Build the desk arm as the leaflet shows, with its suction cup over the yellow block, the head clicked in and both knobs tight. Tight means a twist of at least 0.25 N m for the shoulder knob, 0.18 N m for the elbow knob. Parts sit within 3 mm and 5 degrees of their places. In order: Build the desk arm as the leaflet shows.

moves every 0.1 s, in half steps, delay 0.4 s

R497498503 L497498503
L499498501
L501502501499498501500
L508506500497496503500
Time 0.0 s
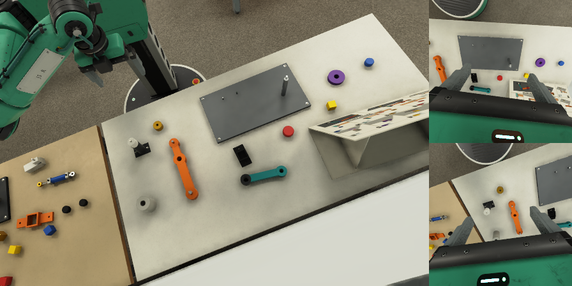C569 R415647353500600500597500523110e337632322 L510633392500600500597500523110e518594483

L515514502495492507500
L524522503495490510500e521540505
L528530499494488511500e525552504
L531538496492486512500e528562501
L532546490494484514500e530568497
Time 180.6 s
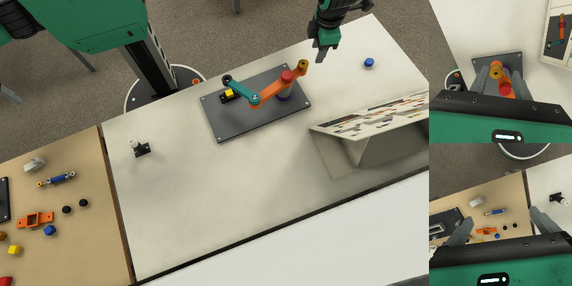C569 R325647337500600500597500523110e240624357 L558678383499600499509499400046e535644472

L584498527500464497500
L582506528500466497500
L581518527501466499500
L575532524500466500500
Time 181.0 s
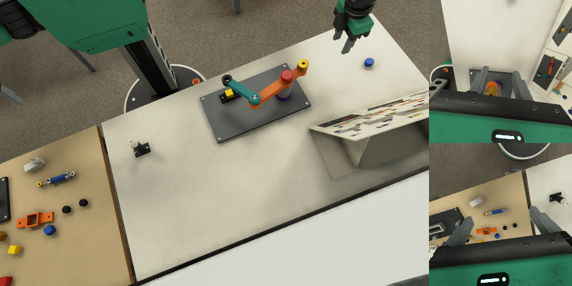C569 R325647337500600500597500523110e240624357 L576678390499600499535500406046e535643471

L568544519499466499500
L560558516500466497500
L547566514500468497500
Re503500500 L538568512500474500500e504494475
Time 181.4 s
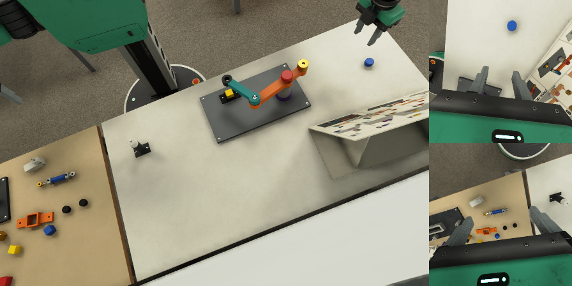C569 R325647337500600500597500523110e240624357 L594681395499600499557500418046e536642466

L528564510500480500500
L519558507499486499500
L510556505
L503548503
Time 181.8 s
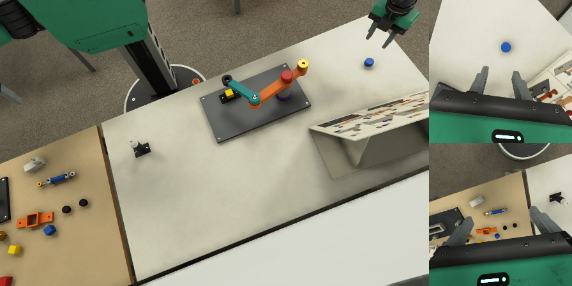C569 R325647337500600500597500523110e240624357 L606694399499600499575500434046e537642461

L500540500
L497532500
L497522500
L497514500
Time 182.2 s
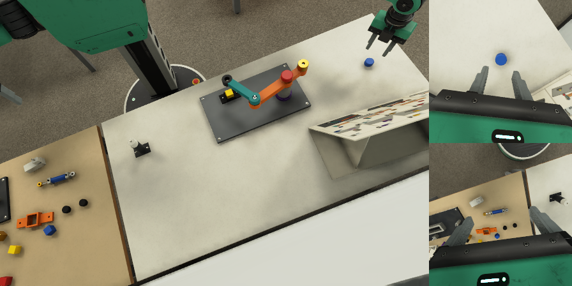C569 R325647337500600500597500523110e240624357 L610707400499600499580500440046e538643458

L499508501
hold
hold
hold
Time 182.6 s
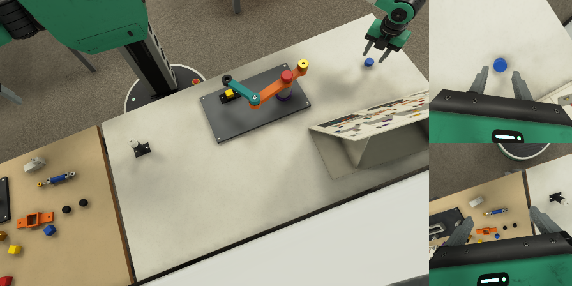C569 R325647337500600500597500523110e240624357 L610713399499600499580500440046e538643457

L496496501500498500500
L497498503
L497506503
L498514504
L497522503501500499500
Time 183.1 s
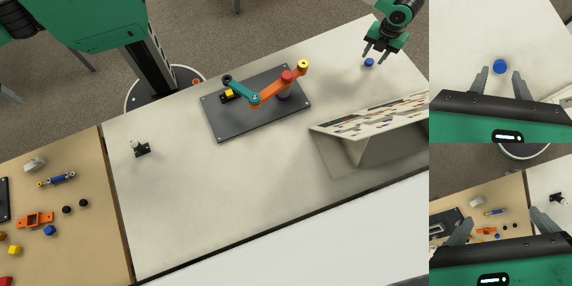C569 R325647337500600500597500523110e240624357 L610715399499600499580500440046e538644456

L497526503
L496522501
L497518503
hold
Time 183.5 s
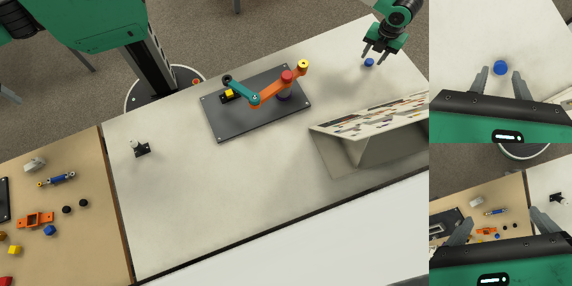C569 R325647337500600500597500523110e240624357 L610717400499600499580500440046e538644456

hold
hold
L499498501500500500460
L499498501500500500460
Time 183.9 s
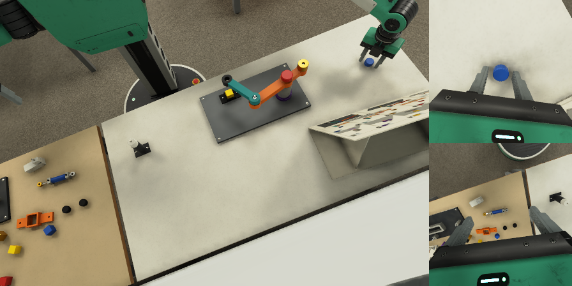C569 R325647337500600500597500523110e240624357 L610722400500600500580500441046e538645455

L499498501499500499460
hold
L497496503
hold
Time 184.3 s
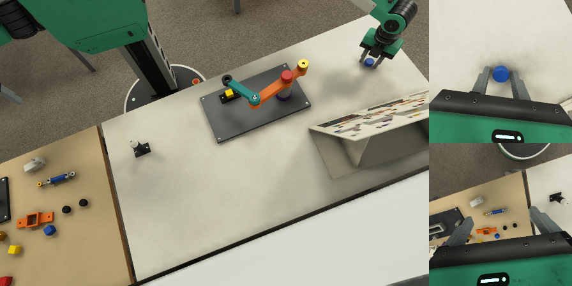C569 R325647337500600500597500523110e240624357 L610722400499600500580500440030e538645455

hold
hold
hold
hold
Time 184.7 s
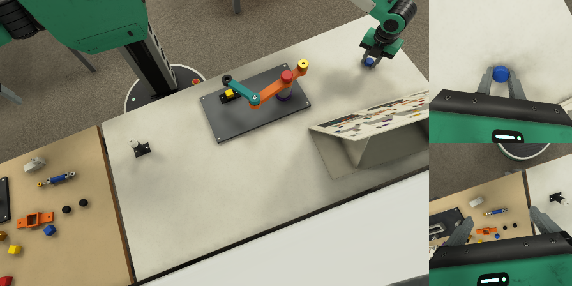C569 R325647337500600500597500523110e240624357 L610722400500600499580499441029e538645456

L497496500
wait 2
L496492501
L496488501
L497480503
L499472501
L497462500
L494454500500498500500
L493444501
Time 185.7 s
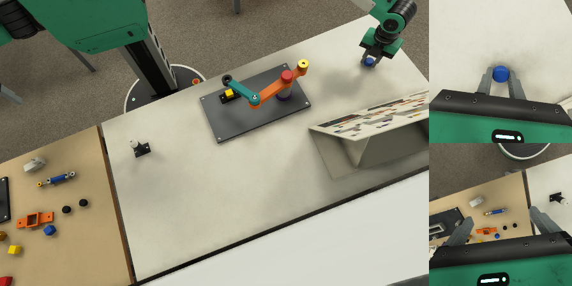C569 R325647337500600500597500523110e240624357 L609721400500600499580499440029e538644457

L493436501
L494428503
L496420504501498501500
L493410501
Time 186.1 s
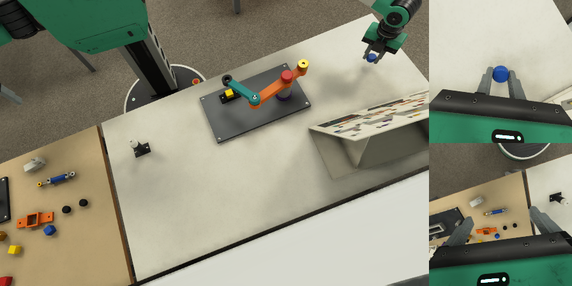C569 R325647337500600500597500523110e240624357 L609714400500600499581499441029e538644458

L487402498
L475404493
L461414487500498500500
L442432477
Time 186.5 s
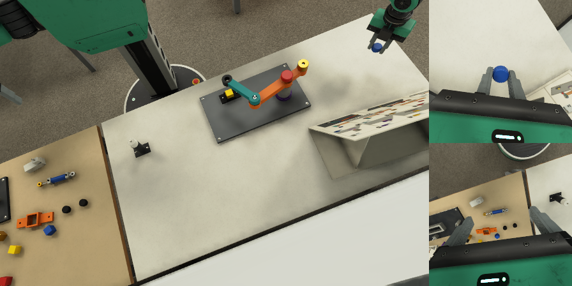C569 R325647337500600500597500523110e240624357 L609698400500600499581500442029e537642461

L425452468500498500500
L417472462
L413488457
L409498459
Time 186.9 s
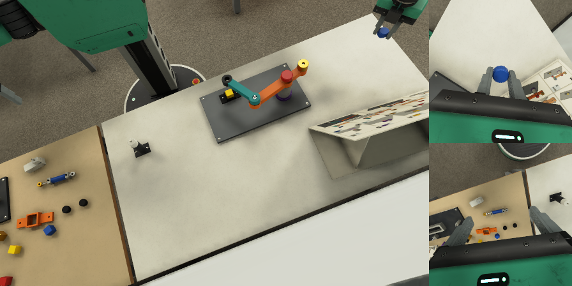C569 R325647337500600500597500523110e240624357 L603679398500600499582500443029e537641463

L408502461
L406500461499498501500
L403496461
L404494463
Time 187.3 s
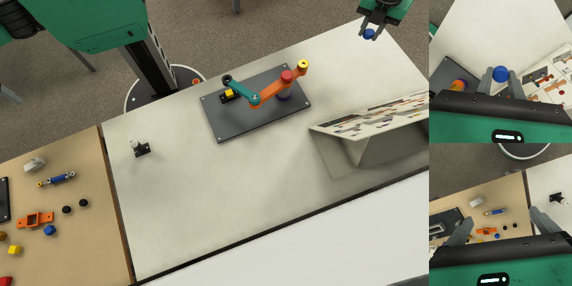C569 R325647337500600500597500523110e240624357 L588674390501600499582499443029e537642465

L406496461500498503500
L406500461
L406502461
L410502466
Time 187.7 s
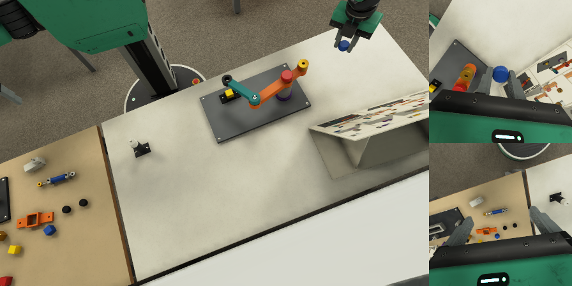C569 R325647337500600500597500523110e240624357 L567674381501600499583499444029e536642467

Re503500500 L410500466e504484472
L408500461500498500500
L406496458
L407500460
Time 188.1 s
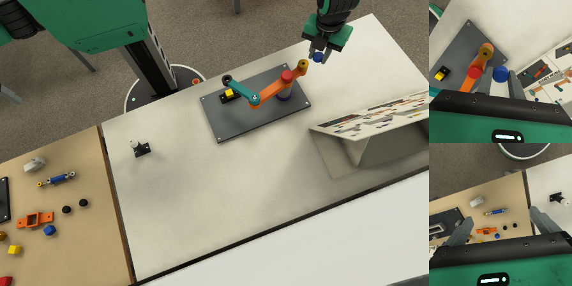C569 R325647337500600500597500523110e240624357 L548674373500600499583499445029e537642463

L411500464500498503500
L417500467
L424500472
L431504474e498480456
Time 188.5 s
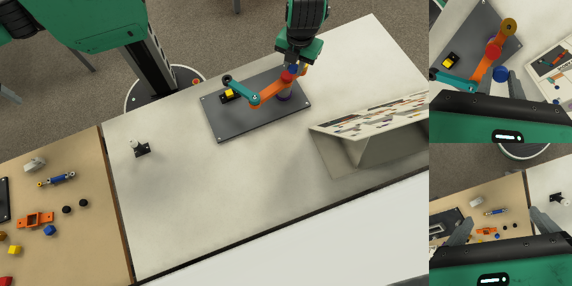C569 R325647337500600500597500523110e240624357 L529675365501600499584499446029e538638455

L439508477
L458518484500498500500
L475530490
L489534497
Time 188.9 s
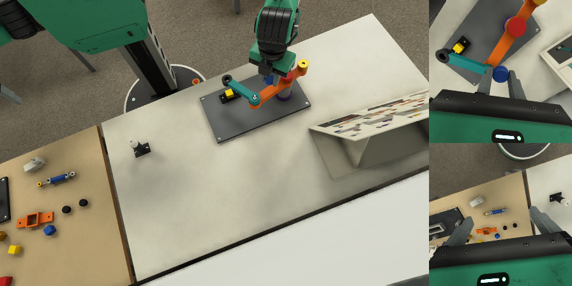C569 R325647337500600500597500523110e240624357 L513675358500600499584500446029e538634446

L497528500
L500520503
L500510503
L499504501
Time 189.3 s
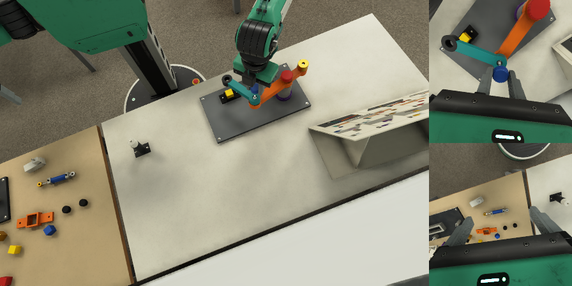C569 R325647337500600500597500523110e240624357 L505680354500600500585500447029e537634442

hold
hold
hold
hold
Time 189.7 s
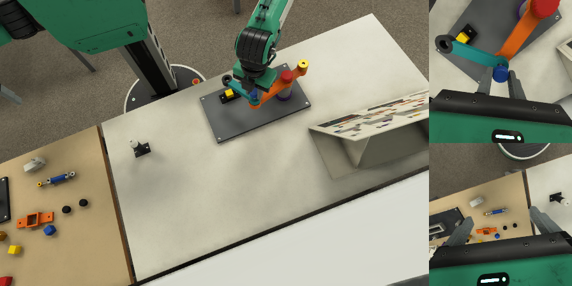C569 R325647337500600500597500523110e240624357 L505684354500600499585500447029e538635442

hold
L501498501
hold
L500498503
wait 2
L498500504
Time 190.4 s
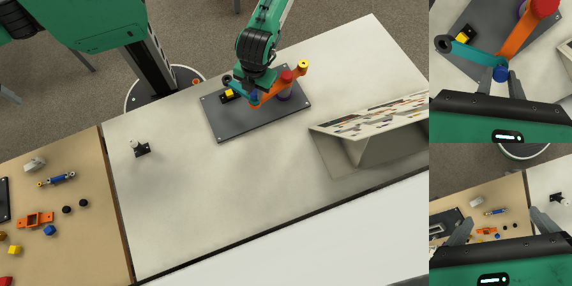C569 R325647337500600500597500523110e240624357 L505684354500600499585500447029e538635442

L500500506
L500502506
hold
L499500501
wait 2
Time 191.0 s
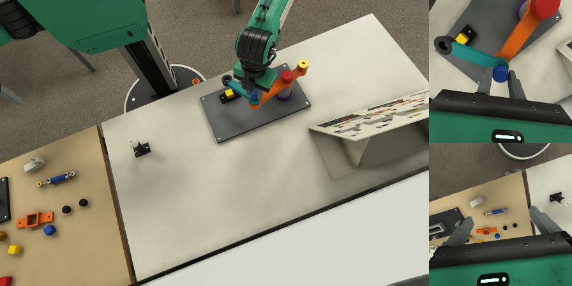C569 R325647337500600500597500523110e240624357 L505685355500600499585500447029e538635442

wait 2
L499500501
L499502501
L499502501
L499502501
hold
L499500501
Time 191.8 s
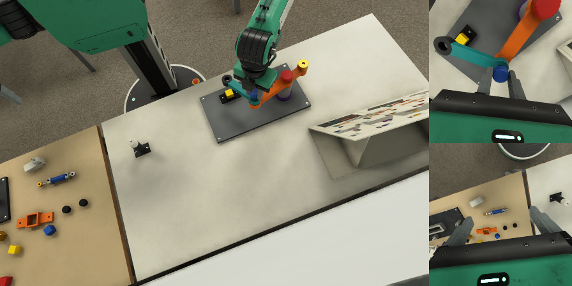C569 R325647337500600500597500523110e240624357 L505685355500600499585500447029e538635442

L499502501
hold
L497502503
L499502501
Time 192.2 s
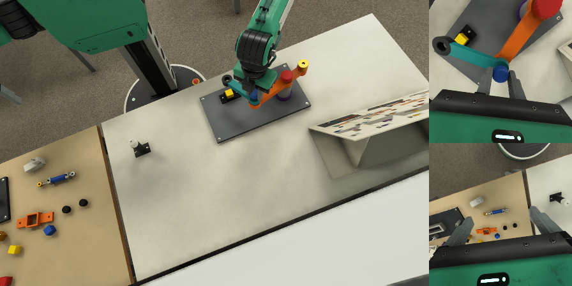C569 R325647337500600500597500523110e240624357 L505686355500600499585500447029e538635442

L499502501
L499502501
hold
L499502501
